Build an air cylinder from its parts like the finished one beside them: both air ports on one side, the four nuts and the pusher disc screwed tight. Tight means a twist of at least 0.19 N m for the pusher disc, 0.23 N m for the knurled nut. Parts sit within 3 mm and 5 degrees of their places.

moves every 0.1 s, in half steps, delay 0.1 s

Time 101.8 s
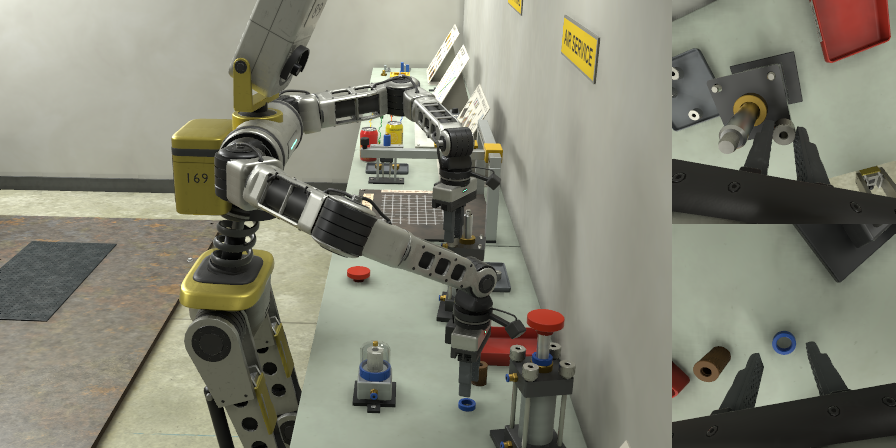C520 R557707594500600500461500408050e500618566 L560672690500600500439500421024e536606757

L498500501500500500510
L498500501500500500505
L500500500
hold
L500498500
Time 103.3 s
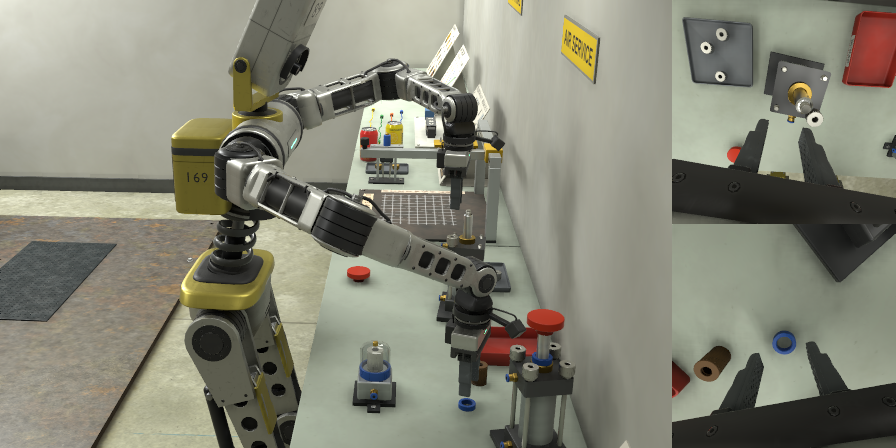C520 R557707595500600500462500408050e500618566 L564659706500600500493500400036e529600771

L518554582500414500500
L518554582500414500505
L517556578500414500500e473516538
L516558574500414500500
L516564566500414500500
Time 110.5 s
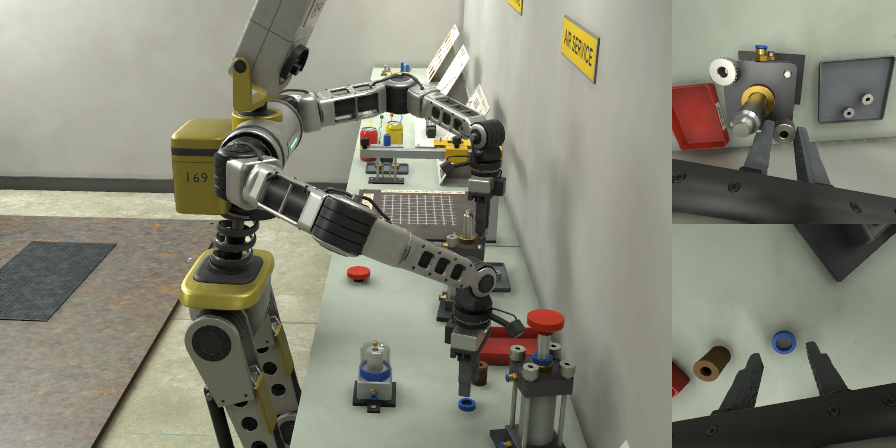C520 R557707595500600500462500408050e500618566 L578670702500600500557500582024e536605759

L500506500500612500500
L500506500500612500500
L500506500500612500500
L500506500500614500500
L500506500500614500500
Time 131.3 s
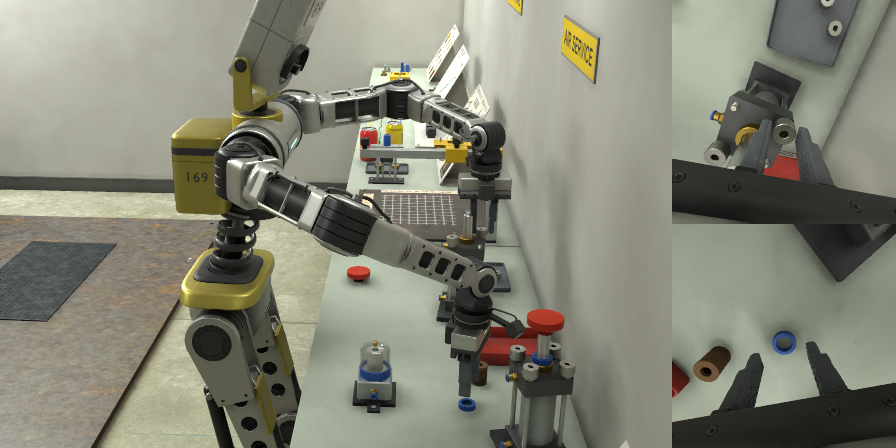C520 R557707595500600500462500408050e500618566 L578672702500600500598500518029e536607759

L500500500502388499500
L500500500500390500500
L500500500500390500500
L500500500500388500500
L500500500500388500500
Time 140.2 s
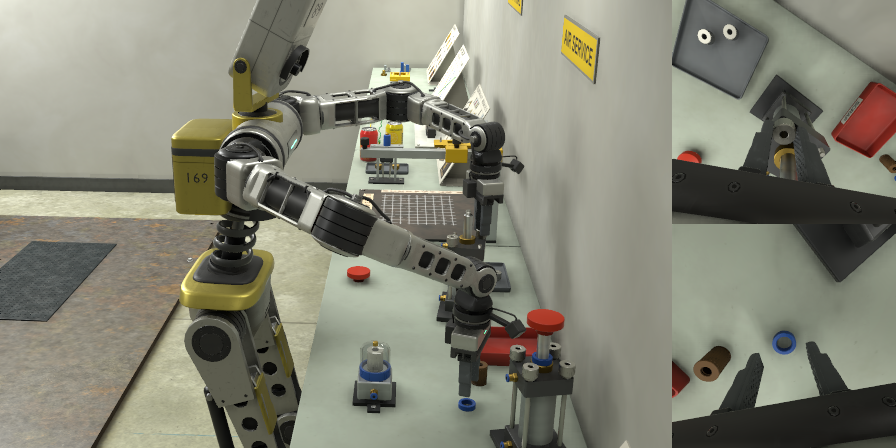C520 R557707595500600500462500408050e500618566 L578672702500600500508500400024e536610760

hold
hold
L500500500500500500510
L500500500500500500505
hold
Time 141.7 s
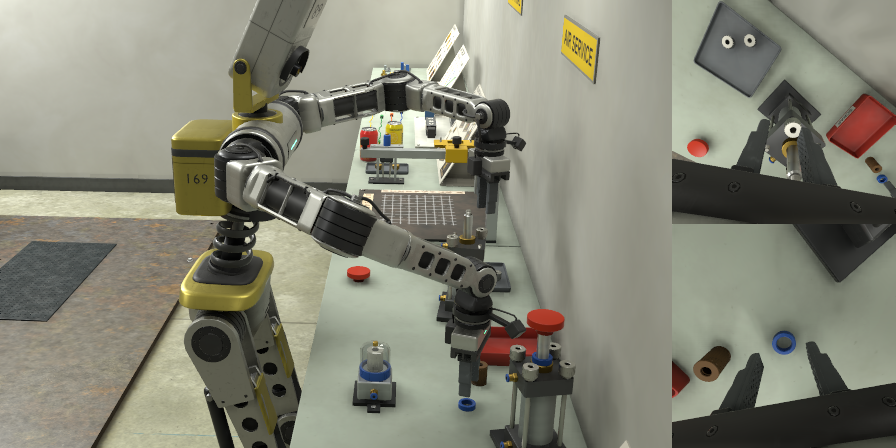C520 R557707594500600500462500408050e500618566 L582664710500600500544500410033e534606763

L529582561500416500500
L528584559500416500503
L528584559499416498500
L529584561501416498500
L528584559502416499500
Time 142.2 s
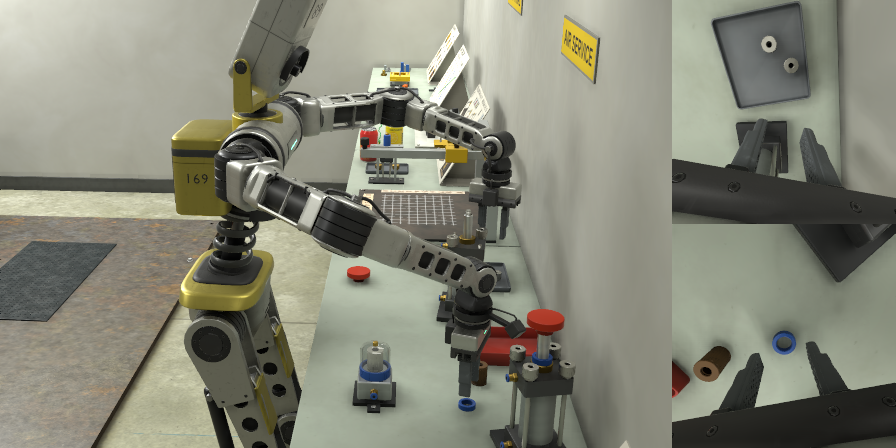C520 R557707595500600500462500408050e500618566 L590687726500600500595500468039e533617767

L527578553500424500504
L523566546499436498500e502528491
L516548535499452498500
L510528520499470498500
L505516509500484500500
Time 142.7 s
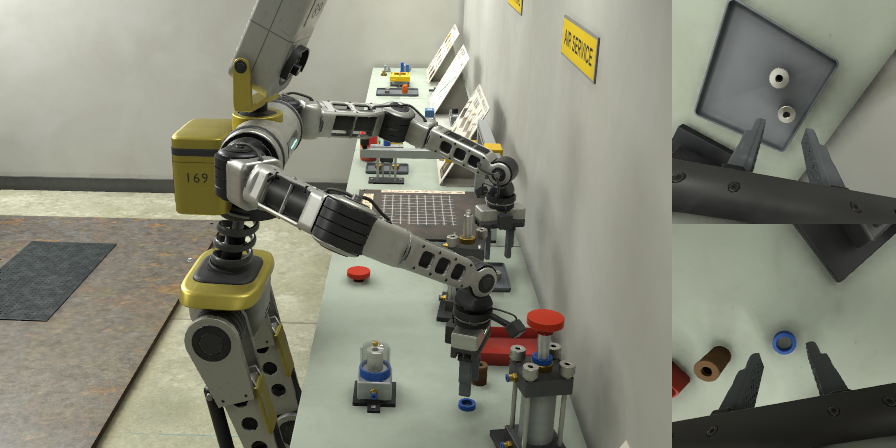C520 R557707595500600500461500408050e500618566 L595703737500600500598500521043e533624765

hold
hold
hold
L500510500
L500522500500500500496
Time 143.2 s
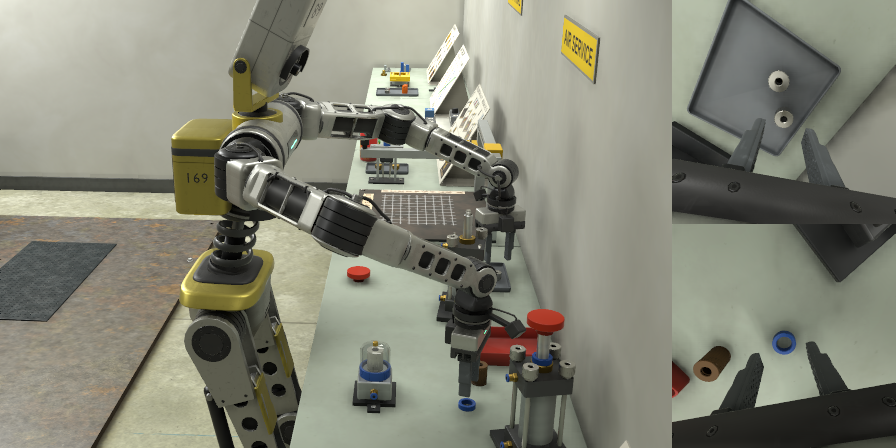C520 R557707595500600500462500408050e500618566 L595704738500600500597500524043e533625764

L498536501
L500542500
L499536498
L500520500
L500508500
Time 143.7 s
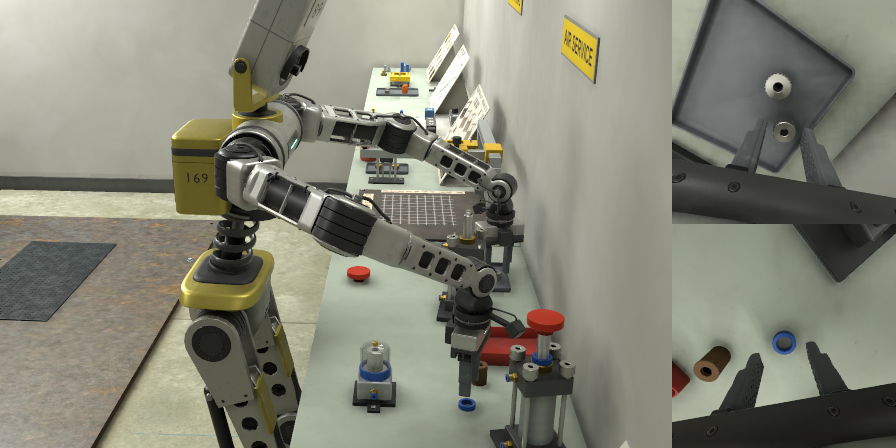C520 R557707594500600500462500408050e500618566 L595713738499600500597501524039e533630762

L500504500501500498461
hold
L500500500500500500500
hold
L500498500
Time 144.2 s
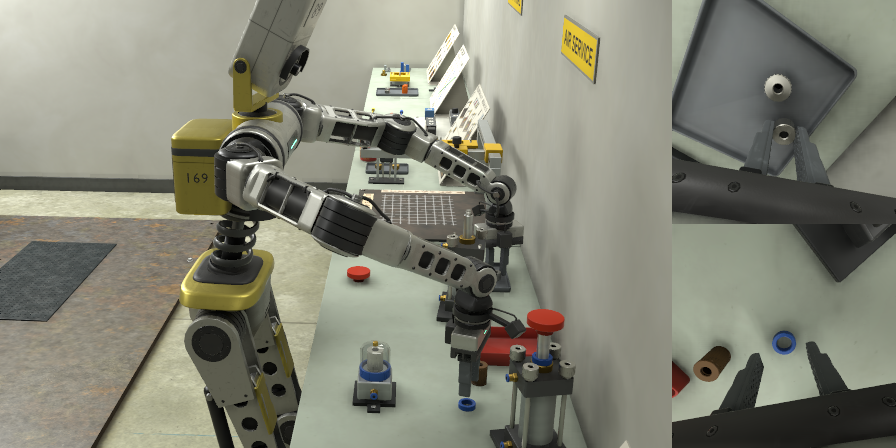C520 R557707594500600500462500408050e500618566 L595713737500600500597500524024e533630762

L500484500
L500466500
L500436500
L499410498
L497390490
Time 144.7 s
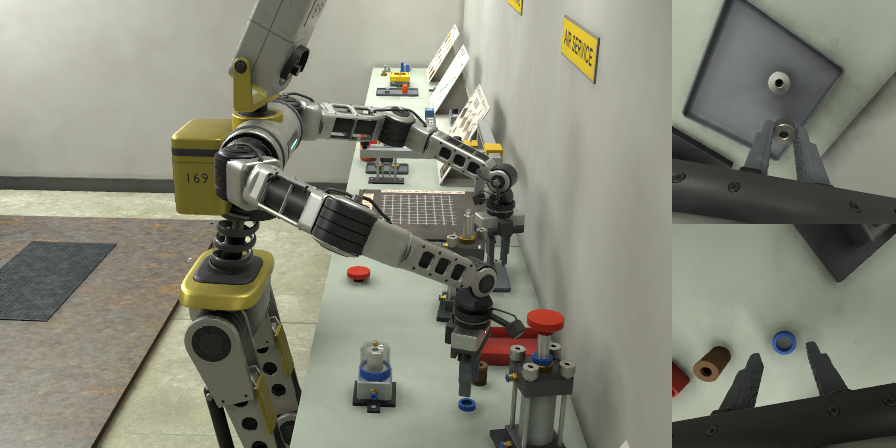C520 R557707595500600500462500408050e500618566 L595700737501600500597499524024e532623766

L492386479
L484390463
L477398446
L473410429501496502500
L466424414501486502500e508456475
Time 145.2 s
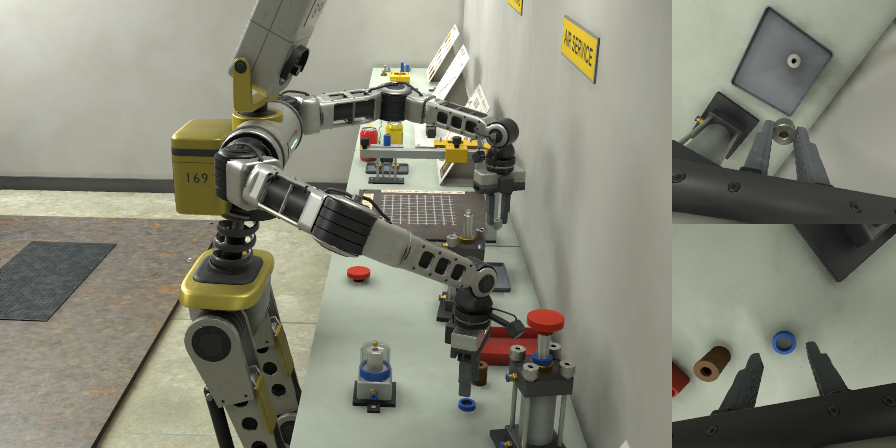C520 R557707595500600500462500408050e500618566 L590672725500600500597500525024e532610768

L465434410500462500500
L467438416500438500500
L470446427498424501500
L475456438498416501500
L480464447500412500500
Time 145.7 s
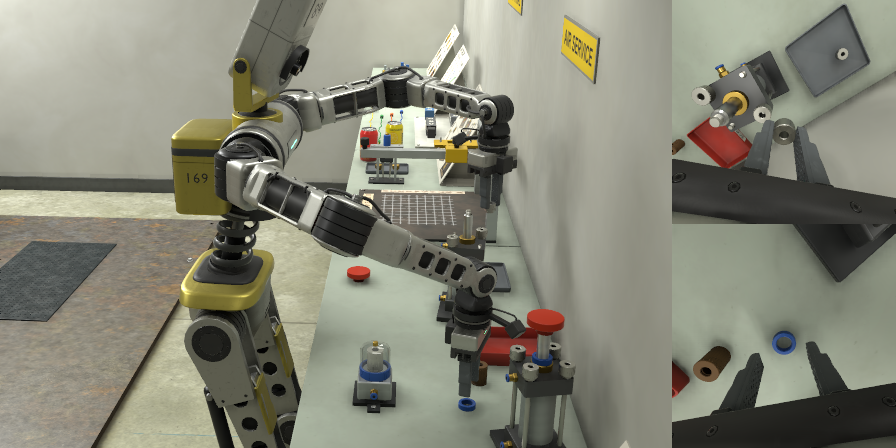C520 R557707595500600500462500408050e500618566 L582656704500600500568500573024e535600759

L481466451500412500500
L484470455500412500500
L485474459498414501500e501474473
L486480464498414501500
L487486466500412500500
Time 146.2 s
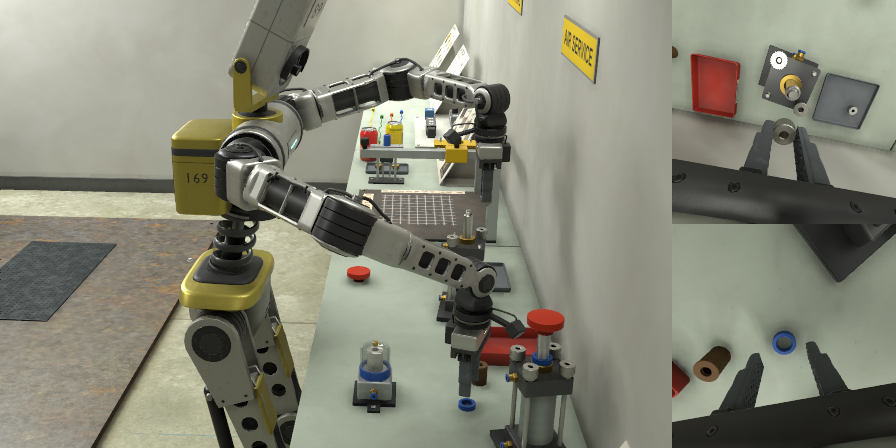C520 R557707594500600500462500408050e500618566 L577649693500600500493500600024e535594752

L488496470500412500500
L491506475500412500500
L494522485500412500500
L496538493500412500500
L497550497500412500500
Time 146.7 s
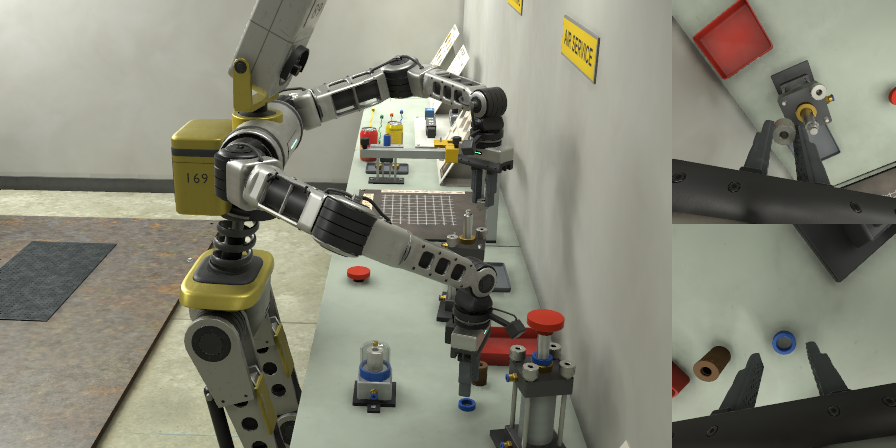C520 R557707594500600500462500408050e500618566 L575653687500600500422500562024e536593748

L499554498500414500500
L500552500500416500500
L500548500498422501500
L500536500500444500500e501504498
L501520502500466500500
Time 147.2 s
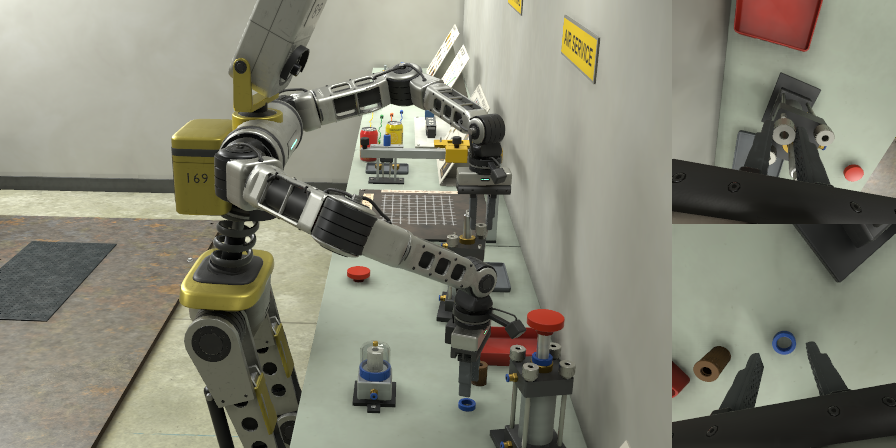C520 R557707595500600500461500408050e500618566 L575666687500600500400500496024e537597747

L500508500500484500500
hold
hold
hold
L500506500
L500514500
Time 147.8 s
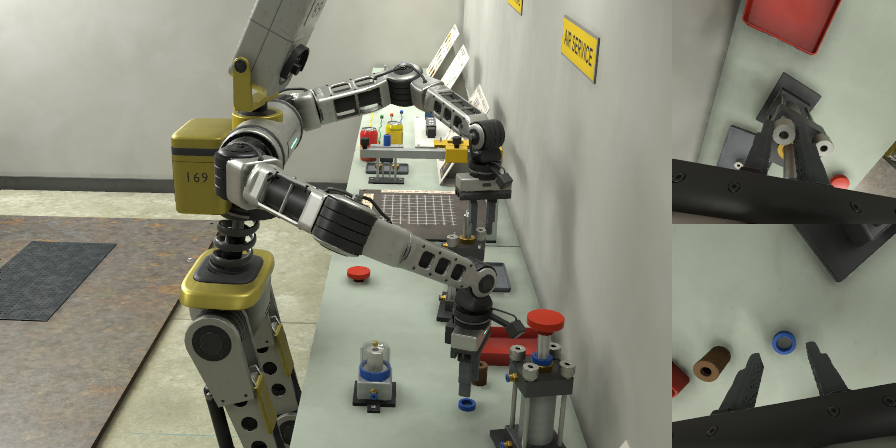C520 R557707595500600500462500408050e500618566 L575667687500600500401500489024e537597746

L500518500
L502514499
L500510500
L500508500500506500500
L500504500500546500500
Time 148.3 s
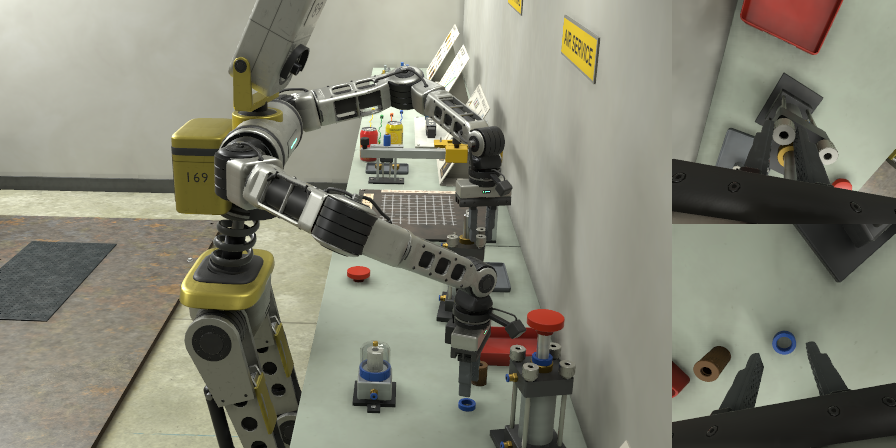C520 R557707595500600500462500408050e500618566 L575671687500600500400500491024e538599746

L500504500500588500500
L500504500500608500500
L500504500500612500500
L500504500500612500500
L500504500500612500500
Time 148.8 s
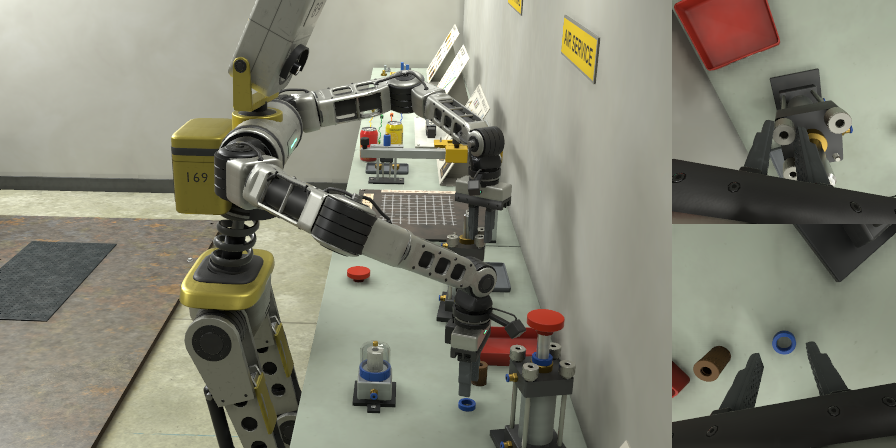C520 R557707595500600500462500408050e500618566 L575671687500600500433500575024e538602747

L500504500500612500500
L500504500500612500500
L500504500500612500500
L500504500500612500500e500502500
L500504500500614500500
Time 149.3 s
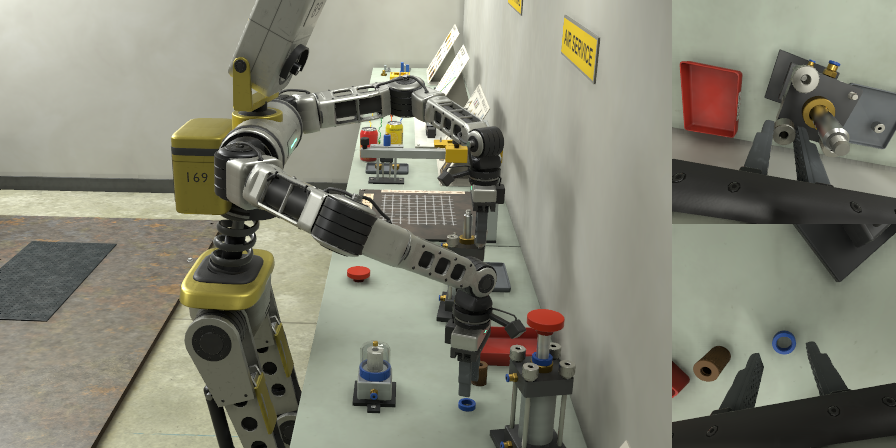C520 R557707595500600500462500408050e500618566 L575671687500600500530500595024e538604748

L500504500500614500500
L500504500500612500500
L500504500500612500500
L499504498500612500500
L499504498500612500500
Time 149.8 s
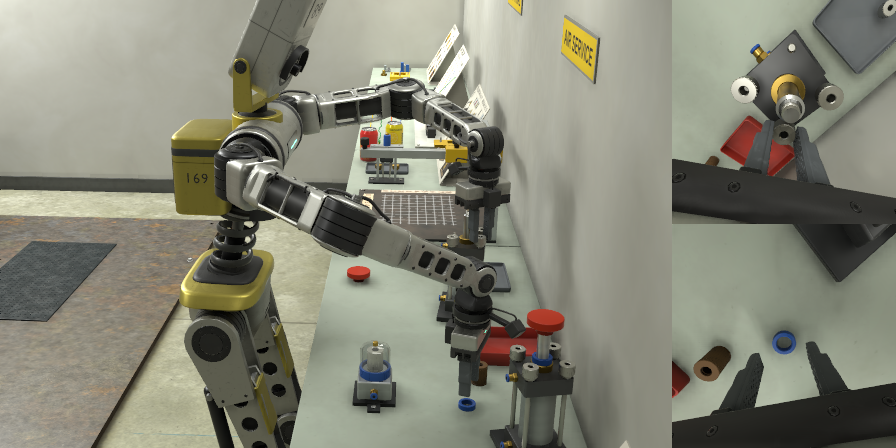C520 R557707595500600500462500408050e500618566 L575671687500600500598500522024e538606749

L500504500500612500500
L500506500500614500500
L500506500500614500500
L499506498500612500500e501502498
L500504500500612500500
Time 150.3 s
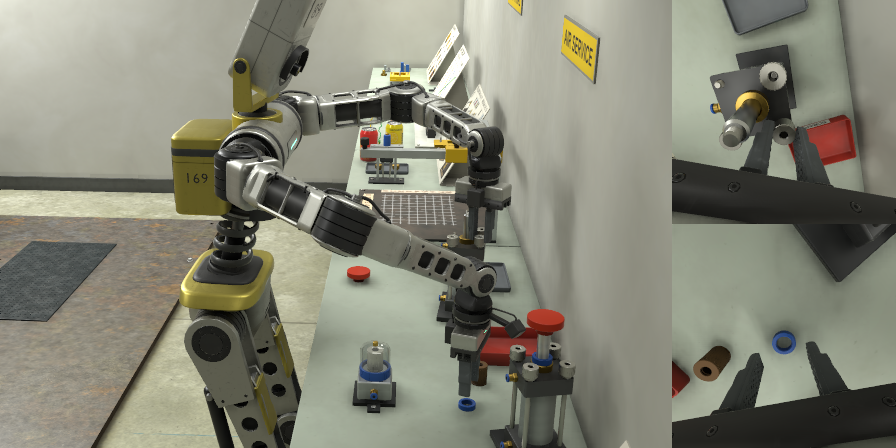C520 R557707595500600500461500408050e500618566 L575671687500600500568500427024e538608749

L500504500500612500500
L500504500500612500500
L500504500500612500500
L500504500502612499500
L500504500500606500500
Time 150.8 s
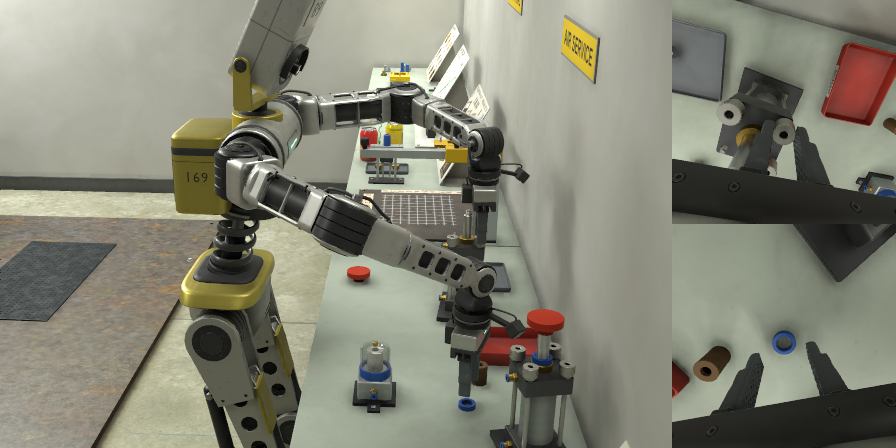C520 R557707595500600500462500408050e500618566 L575671687500600500472500404024e539609749

L500504500500568500500
hold
hold
hold
L500500500
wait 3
L500502500500454500510
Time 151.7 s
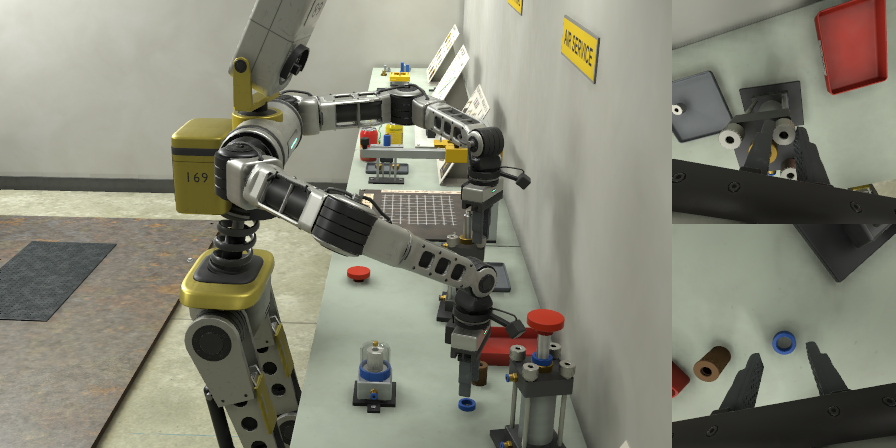C520 R557707595500600500462500408050e500618566 L575671687500600500445500416024e539609749

L500504500500408500505
L500504500500392500500
L500502500500390500500
L500500500500388500500
L500498500500388500500
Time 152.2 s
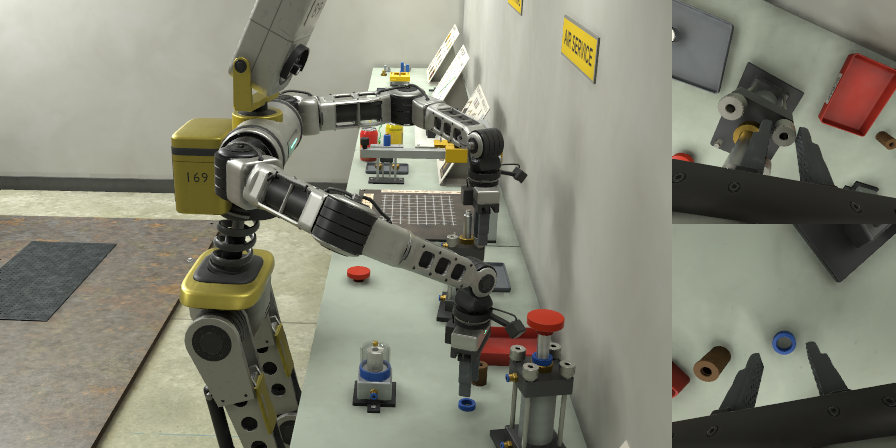C520 R557707594500600500461500408050e500618566 L575672687500600500527500404029e539609749

L500498500500390500500e499490498
L500500500500390500500
L500500500500388500500
L500498500500388500500
L500498500500390500500
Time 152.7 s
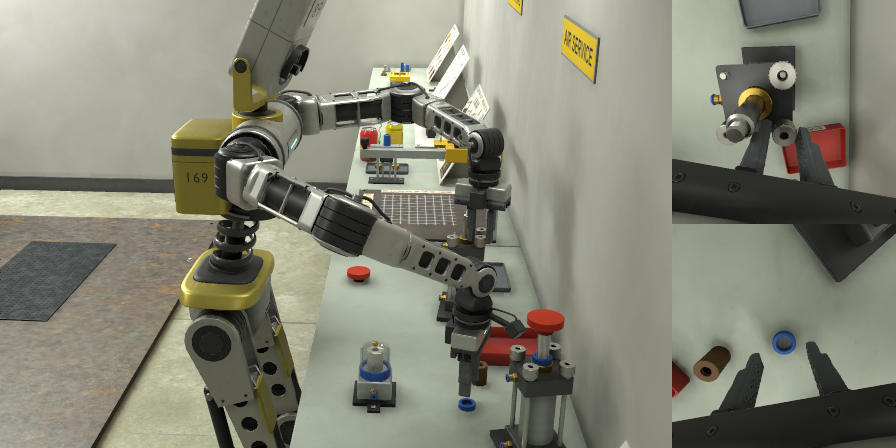C520 R557707595500600500462500408050e500618566 L575671687500600500597500474029e539608748

L500500500500390500500
L500500500499390498500
L500500500499388498500e499486498
L500500500500388500500
L500498500500390500500
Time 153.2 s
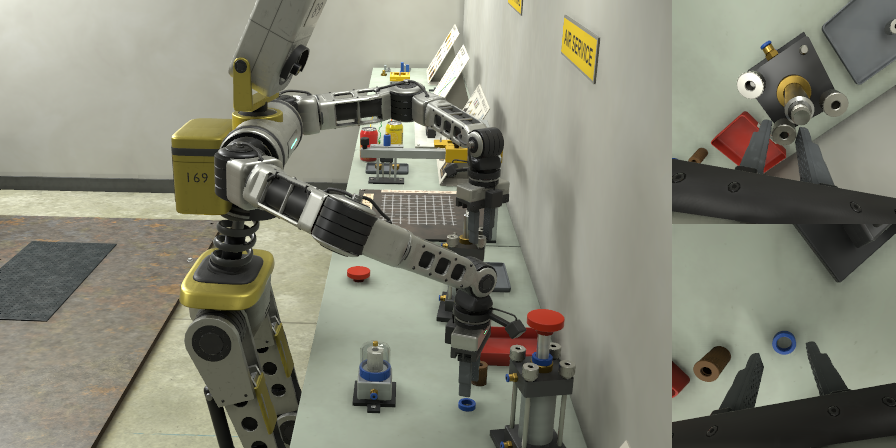C520 R557707595500600500462500408050e500618566 L575671687500600500571500570029e538606748

L500500500500390500500
L500500500500388500500
L500500500500388500500
L500500500500390500500
L500500500500390500500
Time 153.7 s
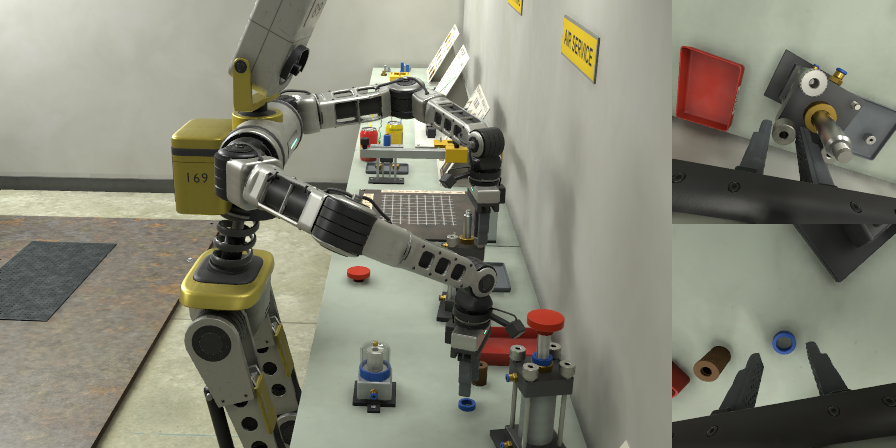C520 R557707594500600500462500408050e500618566 L575671687500600500475500597029e538604748

L500498500500390500500
L499498498500388500500
L499500498500388500500
L500500500500390500500e499486496
L501500502500398500500
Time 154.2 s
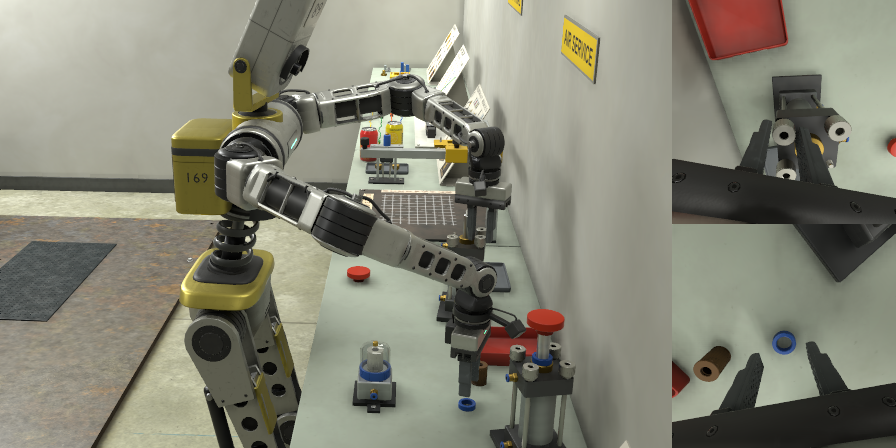C520 R557707594500600500461500408050e500618566 L575671687500600500404500528029e538602747

L500498500500436500500
L500500500500484500471
L500500500500542500500
L500500500500588500500
L500500500500608500500
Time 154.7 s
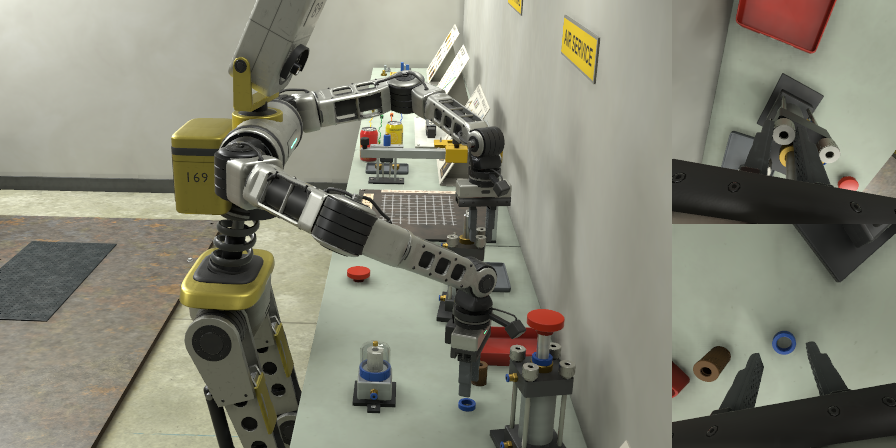C520 R557707594500600500462500408050e500618566 L575671687500600500401500512024e538602747

L500500500500610500500
L500500500500610500500
L500500500500612500500
L500500500500612500500
L500500500500612500500
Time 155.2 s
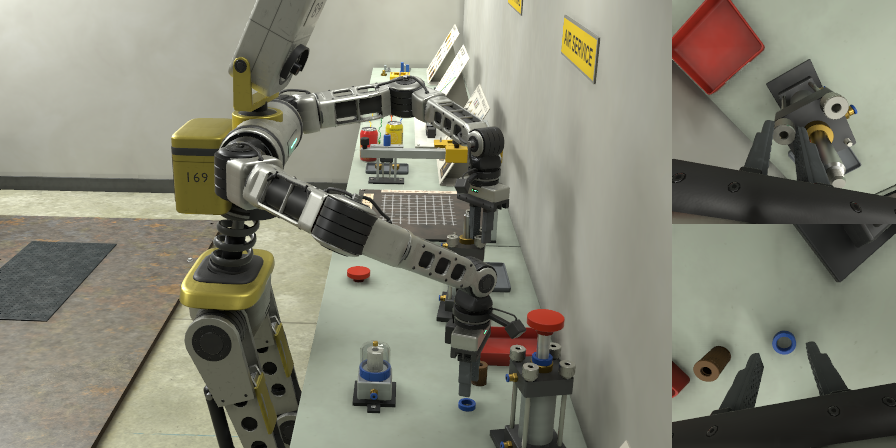C520 R557707595500600500462500408050e500618566 L575671687500600500460500592023e538605748

L500500500500610500500
L500500500500610500500e500500500
L500500500500612500500
L500500500500612500500
L500500500500610500500
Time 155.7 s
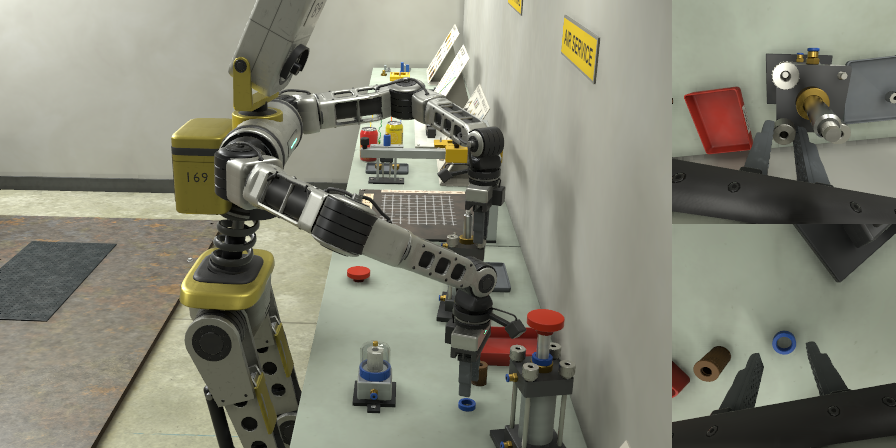C520 R557707595500600500462500408050e500618566 L575671687500600500559500581023e538606749

L500500500500610500500
L500500500500612500500
L500500500500612500500
L499500498500610500500
L499500498500610500500
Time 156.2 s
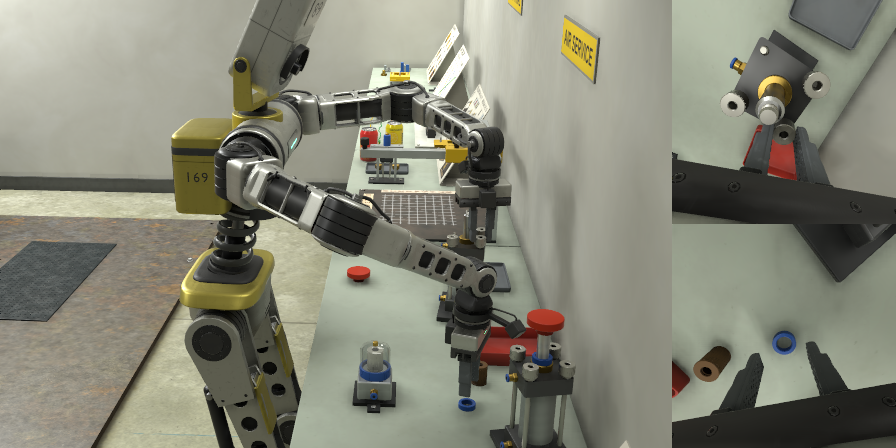C520 R557707594500600500462500408050e500618566 L575671687500600500600500490023e539608749

L499500498500612500500
L499500498500612500500e500500500
L500500500500612500500
L500500500500612500500
L500500500500610500500
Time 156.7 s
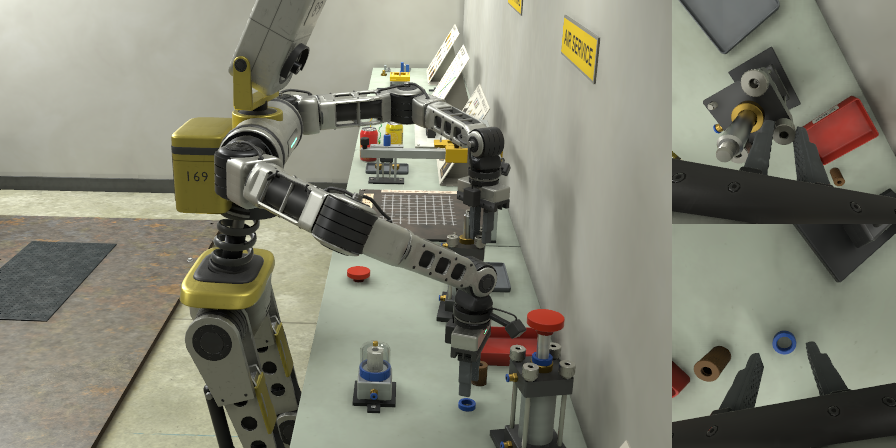C520 R557707595500600500461500408050e500617566 L575671687500600500542500409023e539609749

L500500500500610500500
L500500500500610500500
L500500500500604500500
L500500500500566500500
hold
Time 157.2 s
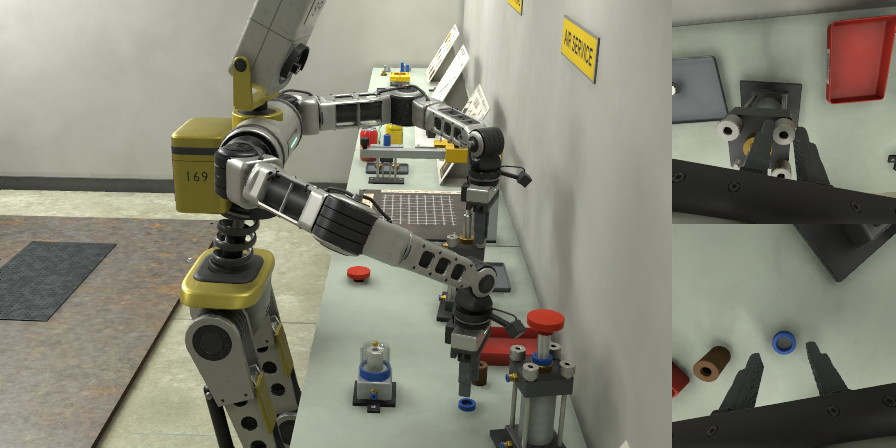C520 R557707594500600500462500408050e500617566 L575671687500600500448500414023e539610749

hold
L500500500500500500500
hold
L500500500500492500510
L500500500500454500505
L500500500500414500500e499488498
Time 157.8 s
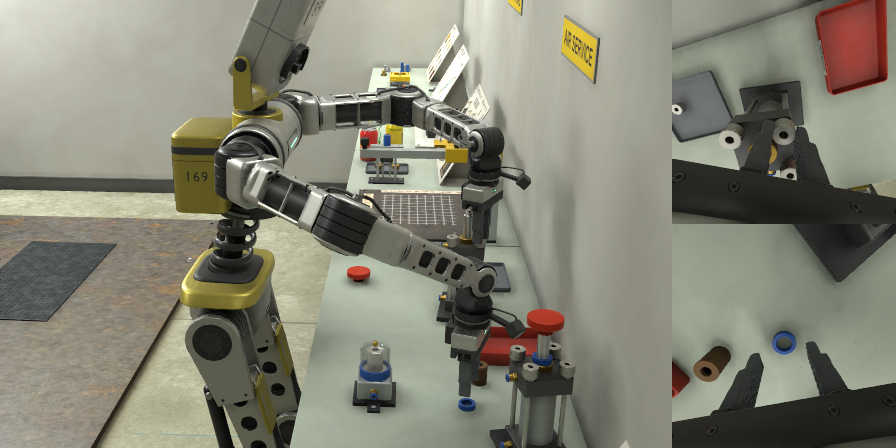C520 R557707594500600500462500408050e500617566 L575671687500600500450500413034e539610749

L500500500500394500500
L500500500500388500500
L500500500500388500500
L500500500500390500500
L500500500500390500500
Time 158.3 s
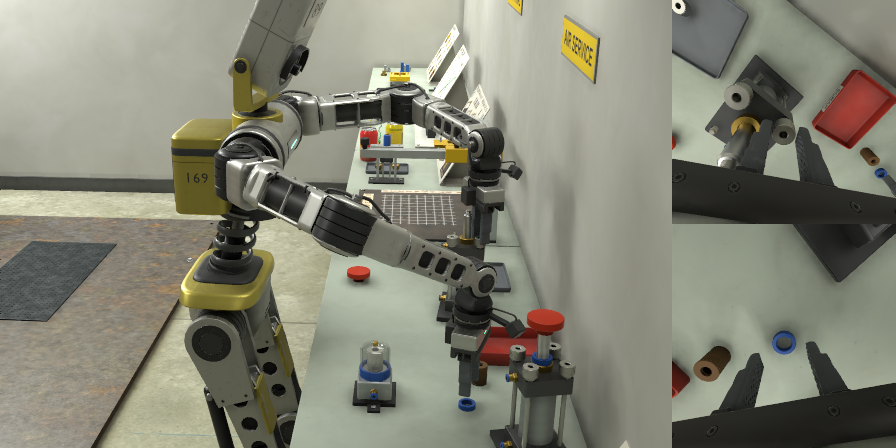C520 R557707595500600500461500408050e500618566 L575671687500600500546500411028e539609749

L500500500500388500500
L500500500500388500500
L500500500500390500500
L500500500500390500500
L500500500499388498500
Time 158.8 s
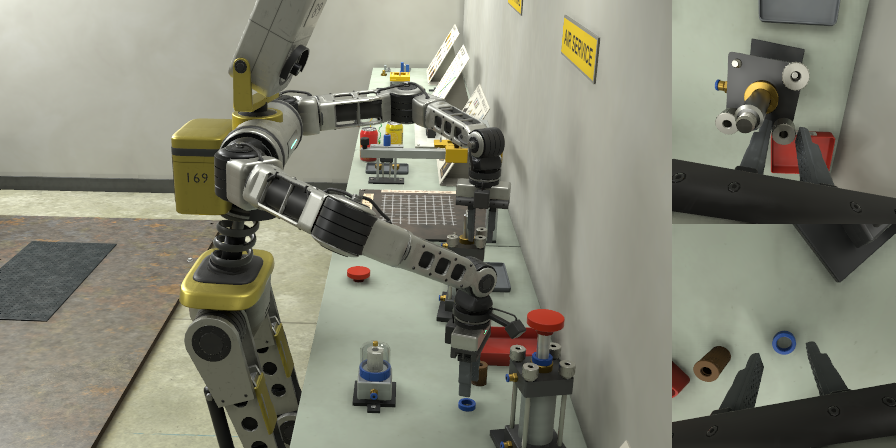C520 R557707594500600500461500408050e500618566 L575671687500600500600500494028e539608748

L500500500499388498500e500490500
L500500500500390500500
L500500500500390500500
L500502500500388500500
L500500500500388500500
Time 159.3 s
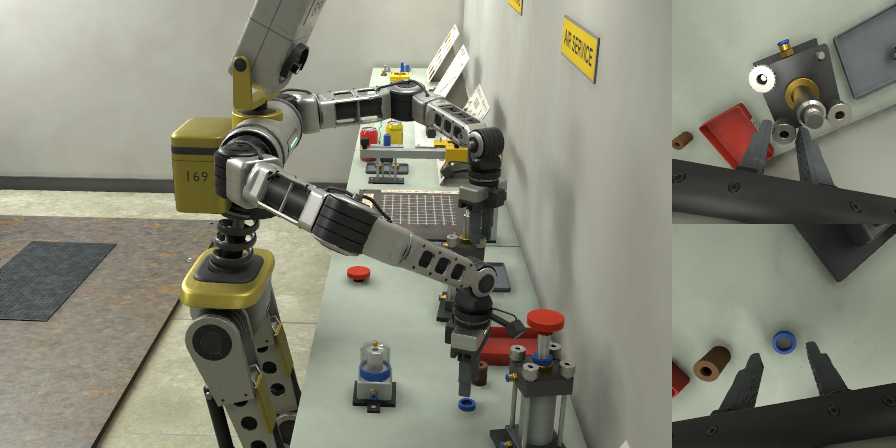C520 R557707595500600500462500408050e500617567 L575671687500600500555500583028e539606748

L500498500500390500500e499486496
L500498500500390500500
L500500500500390500500
L500502500500388500500
L500500500500388500500
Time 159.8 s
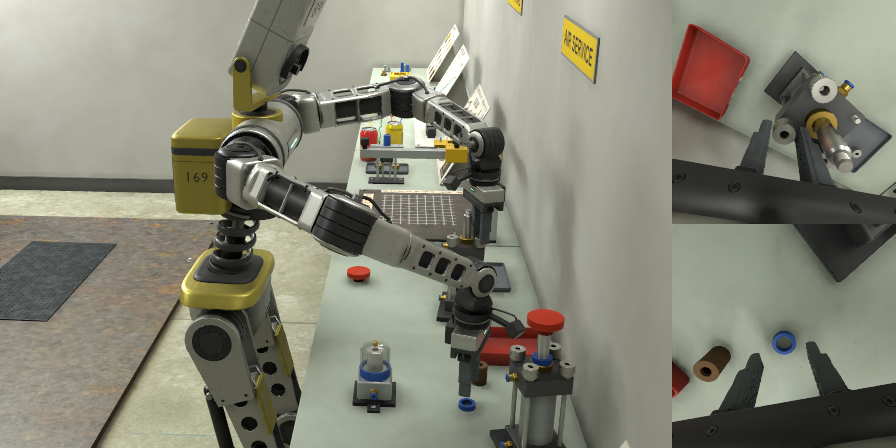C520 R557707594500600500462500408050e500618566 L575671687500600500456500590028e538604748

L500498500500390500500
L500500500500390500500
L500500500500390500500
L500500500500396500500
L500500500500434500500
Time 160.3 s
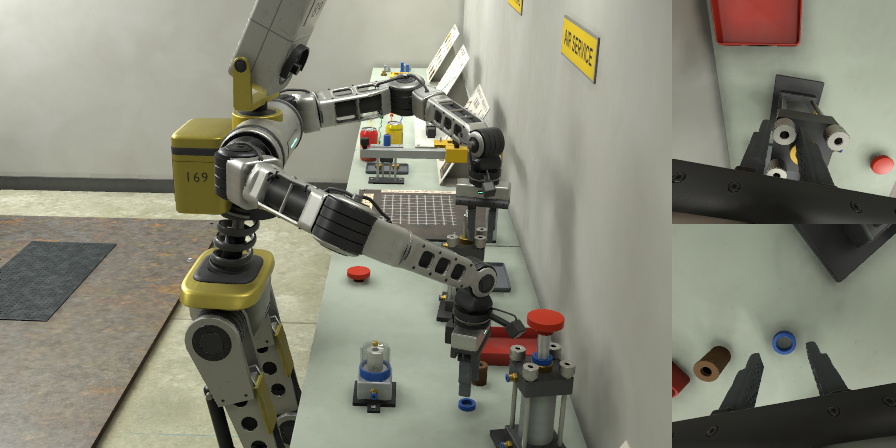C520 R557707594500600500461500408050e500618566 L575671687500600500400500508028e538602747

L500500500500484500471
L500500500500544500500
L500500500500588500500
L500500500500608500500
L500500500500610500500e501502498
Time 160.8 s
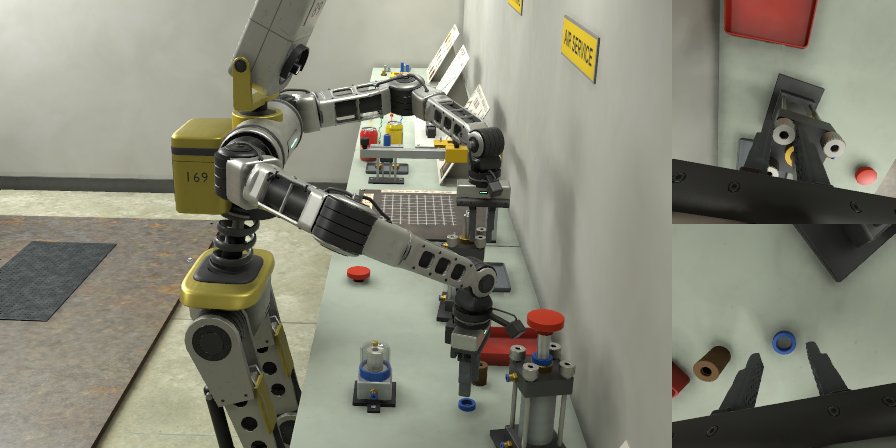C520 R557707595500600500462500408050e500618566 L575671687500600500405500532024e538604748

L500500500500610500500
L500500500500612500500
L500500500500612500500
L500500500500612500500
L500500500500610500500
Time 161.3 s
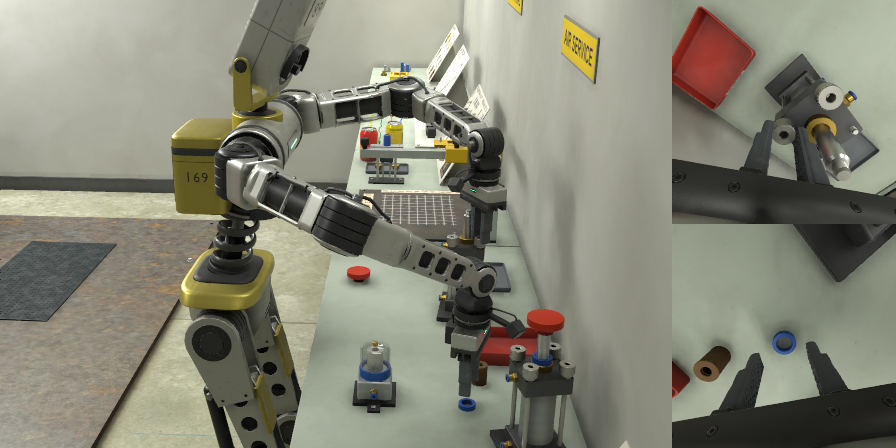C520 R557707595500600500462500408050e500618566 L575671687500600500480500598024e538605748

L500500500500610500500
L500500500500612500500
L500500500500612500500
L500500500500610500500
L500500500500610500500
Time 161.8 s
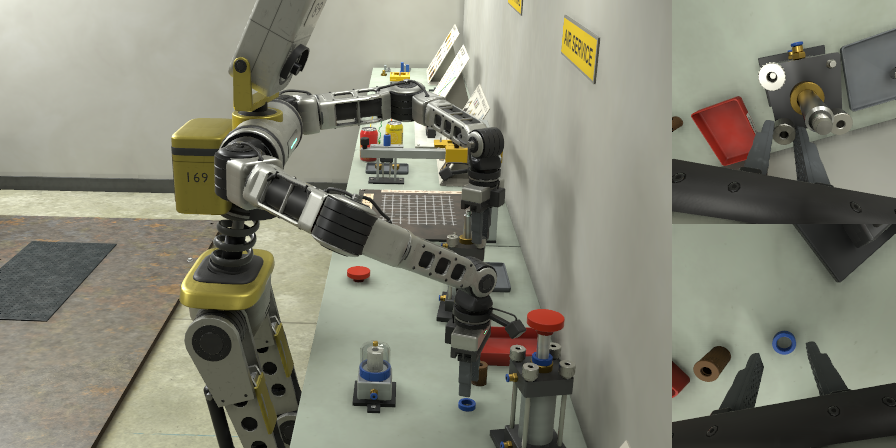C520 R557707594500600500462500408050e500618566 L575671687500600500574500567024e539607749

L500500500500612500500e500500500
L500500500500612500500
L500500500500610500500
L500500500500610500500
L500500500500612500500
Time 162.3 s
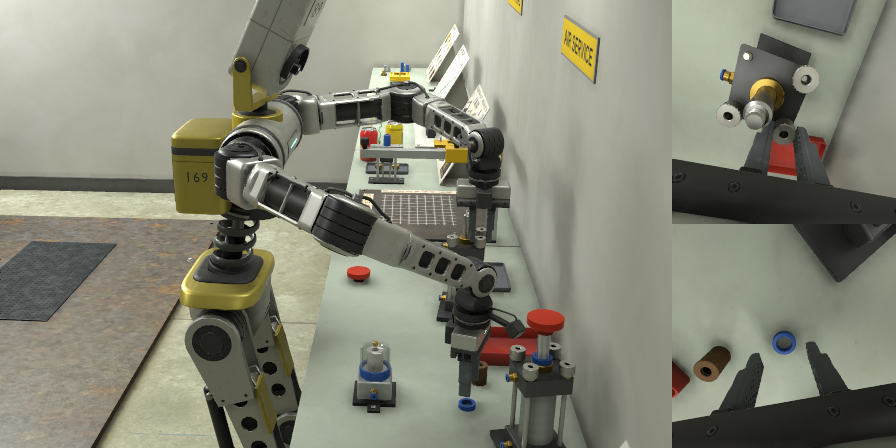C520 R557707594500600500461500408050e500618566 L575671687500600500595500470024e539608749

L500500500500612500500
L500500500500610500500
L500500500500610500500
L500500500500612500500
L500500500500612500500e500498500
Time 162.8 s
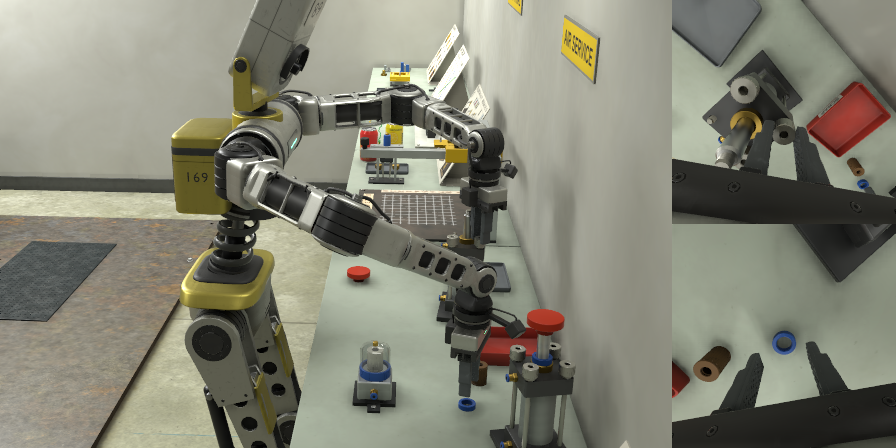C520 R557707595500600500462500408050e500618566 L575671687500600500523500403024e539610749

L500500500500610500500
L500500500500604500500
L500500500500566500500
hold
L500500500500504500500
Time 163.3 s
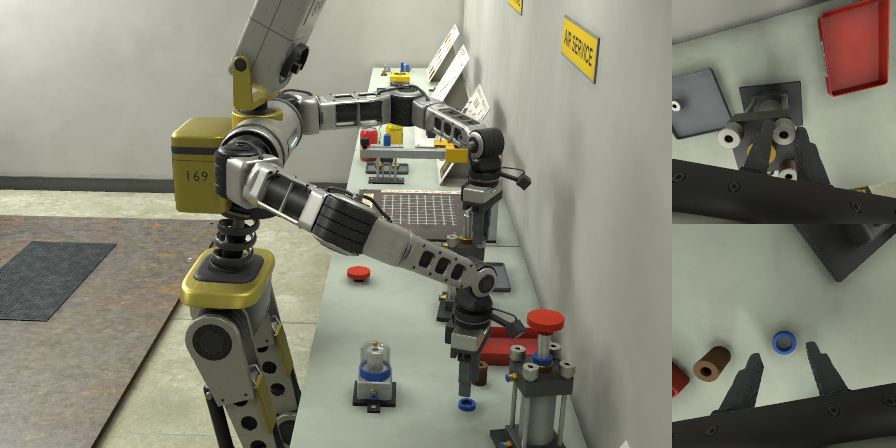C520 R557707595500600500462500408050e500617567 L575671687500600500445500416024e539610749

hold
hold
L500500500500454500510
L500500500500406500505
L500500500500390500500
